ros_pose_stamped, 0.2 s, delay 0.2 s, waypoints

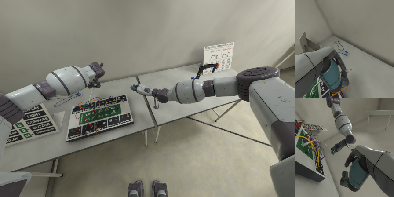R 698 103 153, 57 59 -57, -2 71 70, 6, tips 24 39 133, 26 77 135, 9 54 93. L 751 459 132, 17 0 -98, 1 -100 0, 0, tips 25 -42 133, 28 -67 135, 9 -56 78. Base. Head 0 51. Camera 133 0 740, 63 0 -78, 0 -100 0
right_pose: {position: {x: 0.6978, y: 0.1028, z: 0.1532}, orientation: {x: 0.105, y: 0.881, z: 0.366, w: 0.281}}
right_gripper: {position: 0.0062}
right_thumb: {thumb_x: 0.0242, thumb_y: 0.0391, thumb_z: 0.1332}
right_index: {index_x: 0.0263, index_y: 0.0771, index_z: 0.1354}
right_middle: {middle_x: 0.0088, middle_y: 0.0541, middle_z: 0.0926}
left_pose: {position: {x: 0.7506, y: 0.4589, z: 0.1321}, orientation: {x: 0.996, y: 0.006, z: 0.087, w: 0.000}}
left_gripper: {position: 0.0000}
left_thumb: {thumb_x: 0.0248, thumb_y: -0.0422, thumb_z: 0.1327}
left_index: {index_x: 0.0276, index_y: -0.0673, index_z: 0.1354}
left_middle: {middle_x: 0.0090, middle_y: -0.0564, middle_z: 0.0781}
base: {forward: 0.0000, left: 0.0000, turn_left: 0.000}
head: {pan: 0.000, tilt: 0.888}

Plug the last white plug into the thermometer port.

right_pose: {position: {x: 0.6976, y: 0.1026, z: 0.1533}, orientation: {x: 0.106, y: 0.878, z: 0.370, w: 0.286}}
right_gripper: {position: 0.0071}
right_thumb: {thumb_x: 0.0251, thumb_y: 0.0388, thumb_z: 0.1333}
right_index: {index_x: 0.0263, index_y: 0.0770, index_z: 0.1355}
right_middle: {middle_x: 0.0088, middle_y: 0.0540, middle_z: 0.0925}
left_pose: {position: {x: 0.7220, y: 0.4218, z: 0.1386}, orientation: {x: 0.991, y: -0.129, z: 0.016, w: 0.003}}
left_gripper: {position: 0.0004}
left_thumb: {thumb_x: 0.0263, thumb_y: -0.0507, thumb_z: 0.1293}
left_index: {index_x: 0.0290, index_y: -0.0597, index_z: 0.1321}
left_middle: {middle_x: 0.0090, middle_y: -0.0564, middle_z: 0.0780}
base: {forward: 0.0002, left: -0.0005, turn_left: 0.000}
head: {pan: -0.001, tilt: 0.885}
